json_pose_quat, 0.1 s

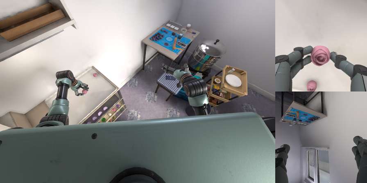R 500 -269 1199, 91 0 -42, 0 100 0, 126, tips 0 -75 146, 12 74 147, -12 74 147. L 496 438 934, 0 1 -100, -88 48 0, 33, tips 0 26 145, 12 -24 146, -12 -26 147. Base. Camera 115 -4 1658, 43 -3 -90, -7 -100 0
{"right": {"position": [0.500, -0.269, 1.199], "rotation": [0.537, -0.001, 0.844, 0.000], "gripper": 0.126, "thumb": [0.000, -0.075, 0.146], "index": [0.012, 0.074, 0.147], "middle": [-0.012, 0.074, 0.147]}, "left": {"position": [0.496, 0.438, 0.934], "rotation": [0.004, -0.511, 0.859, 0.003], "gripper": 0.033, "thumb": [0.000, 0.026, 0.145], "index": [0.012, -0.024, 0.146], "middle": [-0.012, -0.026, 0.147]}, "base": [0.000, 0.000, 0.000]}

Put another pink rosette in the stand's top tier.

{"left": {"position": [0.471, 0.455, 0.971], "rotation": [0.001, -0.548, 0.836, -0.001], "gripper": 0.018, "thumb": [0.000, 0.017, 0.143], "index": [0.012, -0.018, 0.144], "middle": [-0.012, -0.019, 0.145]}}
